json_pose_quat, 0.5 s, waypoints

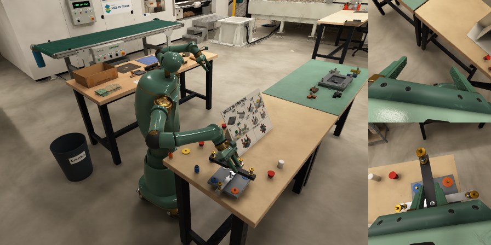R 502 -584 134, 53 -36 -77, -56 -83 0, 25. L 369 435 277, 61 -10 -79, -17 -99 0, 110. Base. Camera 346 -1427 953, -9 83 -55, 100 8 -5
{"right": {"position": [0.502, -0.584, 0.134], "rotation": [0.099, 0.898, -0.278, 0.325], "gripper": 0.025}, "left": {"position": [0.369, 0.435, 0.277], "rotation": [0.027, 0.942, -0.082, 0.324], "gripper": 0.110}, "base": [0.000, 0.000, 0.000]}

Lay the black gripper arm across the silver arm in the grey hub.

{"right": {"position": [0.500, -0.584, 0.128], "rotation": [0.099, 0.899, -0.278, 0.324], "gripper": 0.000}, "left": {"rotation": [0.028, 0.941, -0.084, 0.327]}}
